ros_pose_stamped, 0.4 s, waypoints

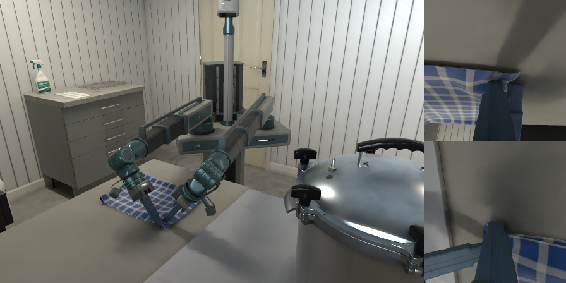R 706 -417 16, 43 43 -79, -63 -48 -61, 0. L 691 -388 20, -35 -52 -78, 86 -52 -5, 0. Camera 1536 -403 597, -92 18 -35, 20 98 -1
right_pose: {position: {x: 0.7063, y: -0.4165, z: 0.0165}, orientation: {x: -0.854, y: 0.409, z: -0.105, w: 0.304}}
right_gripper: {position: 0.0000}
left_pose: {position: {x: 0.6912, y: -0.3882, z: 0.0195}, orientation: {x: 0.818, y: 0.471, z: -0.299, w: 0.143}}
left_gripper: {position: 0.0000}

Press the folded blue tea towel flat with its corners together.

right_pose: {position: {x: 0.7062, y: -0.4163, z: 0.0161}, orientation: {x: -0.854, y: 0.409, z: -0.105, w: 0.305}}
right_gripper: {position: 0.0022}
left_pose: {position: {x: 0.6872, y: -0.3864, z: 0.0192}, orientation: {x: 0.817, y: 0.473, z: -0.307, w: 0.119}}
left_gripper: {position: 0.0290}
